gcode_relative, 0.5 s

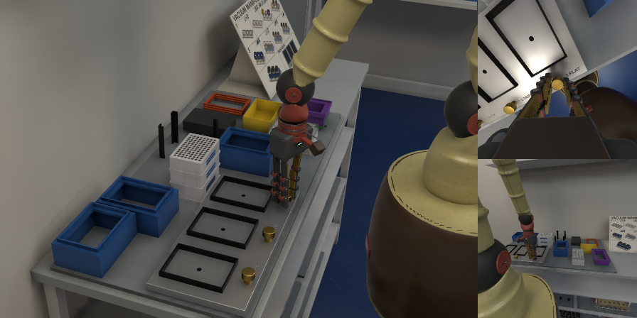R 404 -35 925, 0 0 -100, -68 -74 0, 26. Base. Camera 443 1133 1752, 5 -84 -53, -100 -8 3

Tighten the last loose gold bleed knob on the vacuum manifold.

G91 G1 X0.1 Y1.0 Z-0.1 A0.0 B0.0 C-59.8 S21.0
